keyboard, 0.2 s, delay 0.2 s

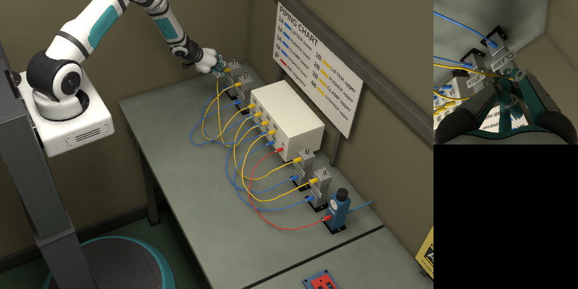R 19 1253 1587, 63 72 30, 65 -70 31, 17, tips 0 30 94, 9 -7 147, -1 -6 126, 7 -12 109, -9 -6 148. Base. Camera 1398, 0 73 68, 100 0 0

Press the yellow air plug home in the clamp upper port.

> d1 r2 z8 index -3 3 -2 little 3 3 -2
